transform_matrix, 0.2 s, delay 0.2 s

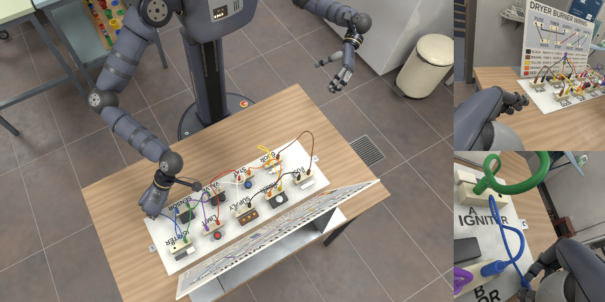R 494 -507 20, -18 -17 -97, 57 -82 4, 0, tips 15 37 124, 16 59 125, 6 44 68, -9 40 60, -21 39 54. L 399 237 140, -16 -79 -59, -96 25 -9, 96, tips 15 12 123, 21 -106 124, 4 -106 125, -13 -107 122, -28 -104 102. Camera 941 -442 1131, -42 20 -89, 51 86 -4
right matrix: 0.803 0.569 -0.177 0.494 0.545 -0.821 -0.170 -0.507 -0.242 0.040 -0.969 0.020; gripper: 0.000; thumb: 0.015 0.037 0.124; index: 0.016 0.059 0.125; middle: 0.006 0.044 0.068; ring: -0.009 0.040 0.060; little: -0.021 0.039 0.054
left matrix: -0.217 -0.964 -0.156 0.399 -0.555 0.253 -0.793 0.237 0.803 -0.085 -0.589 0.140; gripper: 0.096; thumb: 0.015 0.012 0.123; index: 0.021 -0.106 0.124; middle: 0.004 -0.106 0.125; ring: -0.013 -0.107 0.122; little: -0.028 -0.104 0.102

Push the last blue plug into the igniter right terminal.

right matrix: 0.806 0.575 -0.140 0.494 0.557 -0.817 -0.148 -0.510 -0.200 0.041 -0.979 0.027; thumb: 0.016 0.047 0.121; index: 0.016 0.052 0.123; middle: 0.006 0.044 0.063; ring: -0.010 0.041 0.057; little: -0.021 0.040 0.052
left matrix: -0.219 -0.964 -0.154 0.399 -0.554 0.253 -0.793 0.237 0.803 -0.088 -0.589 0.140
